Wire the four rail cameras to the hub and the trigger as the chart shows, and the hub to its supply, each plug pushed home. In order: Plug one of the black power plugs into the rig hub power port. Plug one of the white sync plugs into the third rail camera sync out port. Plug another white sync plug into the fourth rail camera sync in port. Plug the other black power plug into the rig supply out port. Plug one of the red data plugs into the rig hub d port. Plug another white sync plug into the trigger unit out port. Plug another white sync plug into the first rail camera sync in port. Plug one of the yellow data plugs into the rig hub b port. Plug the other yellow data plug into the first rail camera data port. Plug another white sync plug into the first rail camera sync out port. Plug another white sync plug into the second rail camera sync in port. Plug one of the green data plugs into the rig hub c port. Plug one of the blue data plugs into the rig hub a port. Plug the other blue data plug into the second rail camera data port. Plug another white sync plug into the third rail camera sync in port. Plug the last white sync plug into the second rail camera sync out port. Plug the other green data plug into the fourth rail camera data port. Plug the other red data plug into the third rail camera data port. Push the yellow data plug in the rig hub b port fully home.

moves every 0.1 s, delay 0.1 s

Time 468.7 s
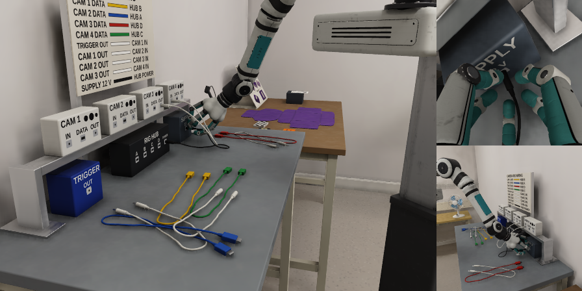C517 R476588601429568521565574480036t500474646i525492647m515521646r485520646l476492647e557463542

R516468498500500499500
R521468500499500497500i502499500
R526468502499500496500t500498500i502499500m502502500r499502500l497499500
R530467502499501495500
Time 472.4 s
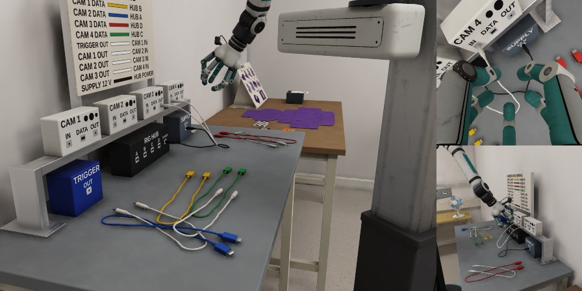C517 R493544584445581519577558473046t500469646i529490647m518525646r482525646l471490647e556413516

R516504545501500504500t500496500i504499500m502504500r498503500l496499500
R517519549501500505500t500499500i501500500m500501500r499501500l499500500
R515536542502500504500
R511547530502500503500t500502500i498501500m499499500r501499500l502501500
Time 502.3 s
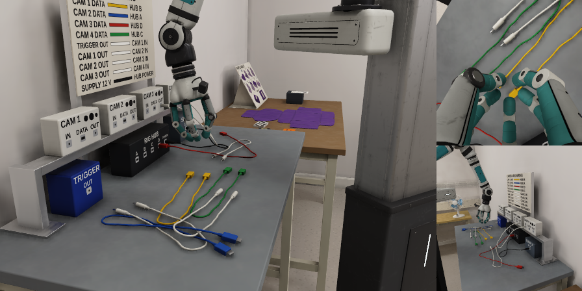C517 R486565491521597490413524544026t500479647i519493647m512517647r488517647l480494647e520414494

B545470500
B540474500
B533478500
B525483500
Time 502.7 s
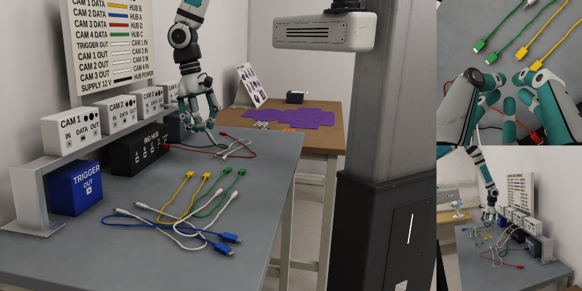C517 R488566514521597490413524544026t500479647i519494647m512517647r488517647l480494647e522414517

B516489500
B507495499
hold
hold
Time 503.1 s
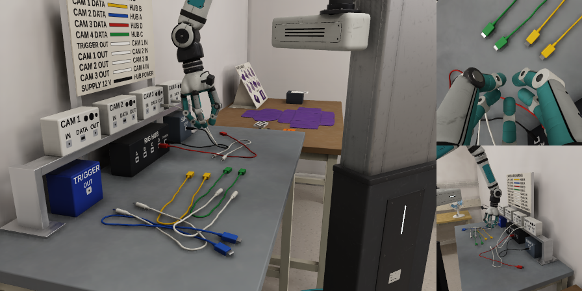C517 R489566524521597490413524544026t500479647i519494647m512517647r488517647l480494647e523414526

hold
hold
R499499491500489500500t500501499i499501499m499499499r501499499l501500499
R496500479500476501500t500502500i498501500m499498500r501498500l502501500
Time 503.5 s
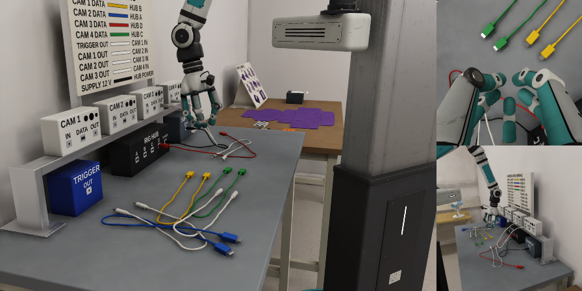C517 R489566523521597490413524544026t500479647i519493647m512517647r488517647l480494647e523414526

R494500469500467501500t500504499i495502498m497495498r503496498l505502498
R494500464500462501500t500501500i499500500m499499500r500499500l501500500
R494501461500458501500t500501499i498501499m498498499r501498499l502500499
R494501459500456501500t500505498i493502497m496494497r504494497l507502497
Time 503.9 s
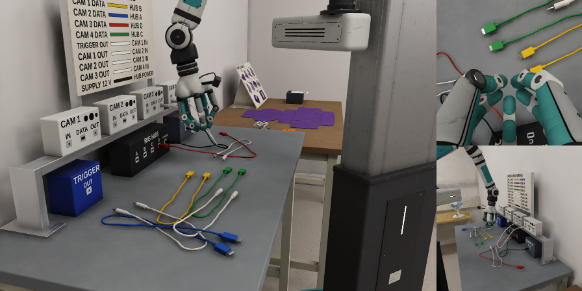C517 R486566512523597500403523502019t500482646i516495646m510514646r490514646l483495646e522416515

R493500459500455501500t500500501i501500500m501500500r500501500l499500500
R492499460500454501500t500503499i496501498m497496498r503496498l505502498
R492500461499454501500t500498501i503499502m501502502r498502502l497499502
R491502461499454501500t500501500i500500501m500500501r500500501l499500501
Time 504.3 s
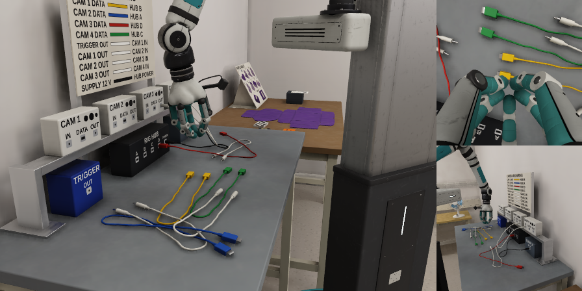C517 R483566495517598514423522440015t500484646i514496645m509512645r491512645l486495645e523418500

R489502460500455500500t500505498i494502497m496495497r503495497l505502497
R486502458500455500500t500501501i499500501m499499501r500500501l501500501
R480505455501454500500t500499500i501500500m500500501r500501500l499500500
R474510453502454500500t500502499i496501498m497496498r503497498l504501498
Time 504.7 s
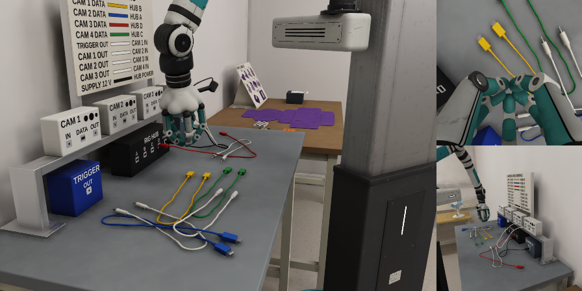C517 R477567477505598521478522405009t500487645i512496644m507510645r492510644l488496644e525421488

R466511454503457501500t500502500i500500501m500499500r500500501l500500501
R461511457504459502500t500503501i499500502m499499501r501499502l501500502
R460510459504461503500i499501502r501499502l501500502
R461511460503463503500t500502499i496501498m497496498r502497498l503501498
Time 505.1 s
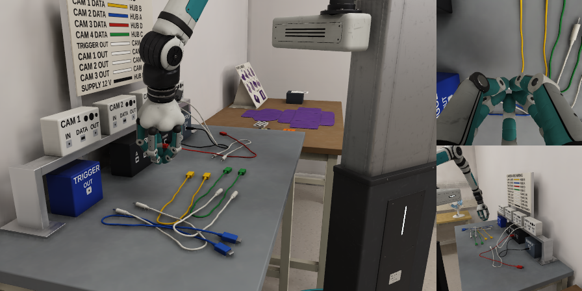C517 R462572457489596524540526412010t500487646i513496646m507510646r492511646l487496646e525433477

R463517464503465504500t500508495i489504493m493490493r507490493l511504493
R466524470502469505500t500501500i499500500m500499500r501499500l501500500
R473529481501477504500m501501501
R481530491501485504500
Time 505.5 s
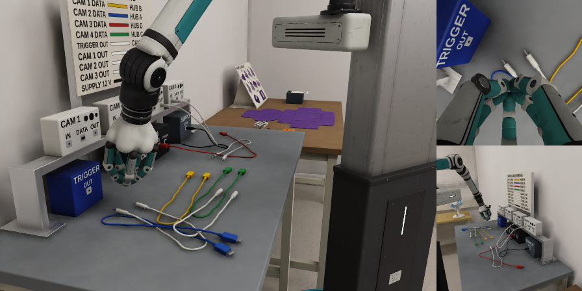C517 R446580441474594520577533445006t500489646i510496646m506508646r493509646l490497645e523449471

R489525499500492503500
R495517502500497502500
R497510503500499502500
R499507502
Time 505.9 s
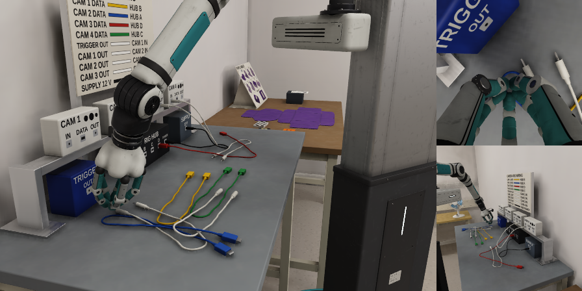C517 R440590438468593517583536458009t500488647i512496647m507510647r493510647l488496647e522462470

hold
hold
hold
hold
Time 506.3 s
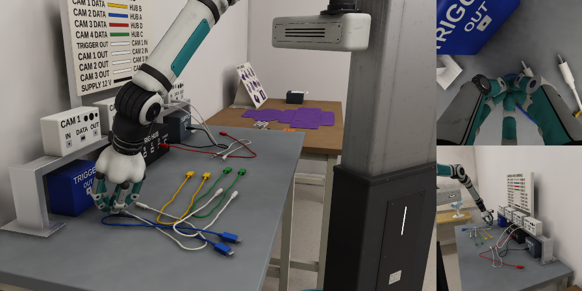C517 R439592438467593517583537458009t500488647i512496647m507510647r493510647l488496647e522464470

R501499501500499500500
R501500501
R500505500
R500509498
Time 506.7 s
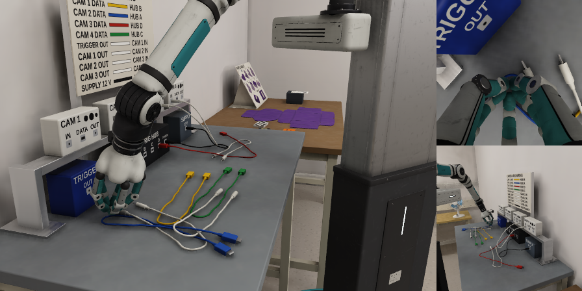C517 R439593438467593516583537459009t500488647i512496647m507510647r493510647l488496647e522464470

R500510499
R500508500
R500505501
R501503500
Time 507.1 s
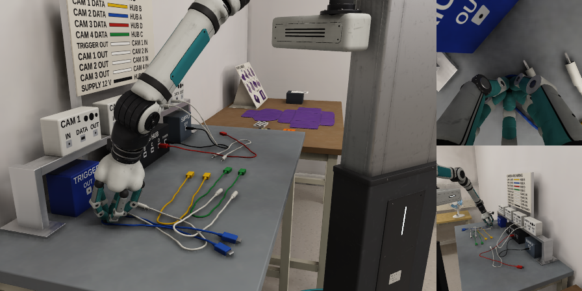C517 R439597437467593516583537459009t500488647i512496647m507510647r493510647l488496647e522469470

R499501494
R498500488
R497500484
R497500482m499500500
